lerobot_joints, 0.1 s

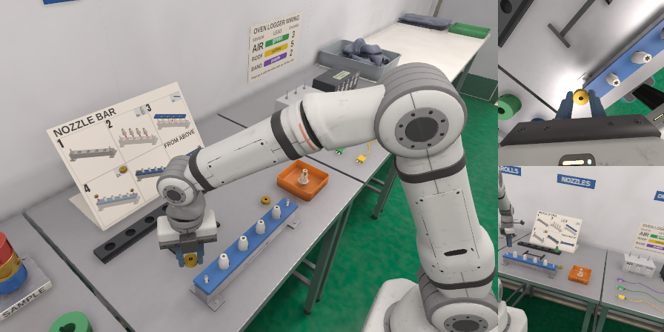R joints -23 23 102 -1 54 -113, 535 203 119, 0 -1 -100, -68 -73 0, 29. Torso joints 455. Base. Camera 205 504 716, 43 -66 -61, -82 -57 4
{"j1.pos": -23.3, "j2.pos": 23.3, "j3.pos": 102.3, "j4.pos": -0.6, "j5.pos": 54.3, "j6.pos": -113.5, "grip.pos": 26, "t1.pos": 455.0, "forward.pos": 0.0, "left.pos": 0.0, "turn_left.pos": 0.0}

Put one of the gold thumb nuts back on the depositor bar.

{"j1.pos": -24.1, "j2.pos": 20.5, "j3.pos": 107.2, "j4.pos": -0.3, "j5.pos": 52.5, "j6.pos": -122.3, "grip.pos": 16, "t1.pos": 455.0, "forward.pos": -0.1, "left.pos": 0.0, "turn_left.pos": 0.0}
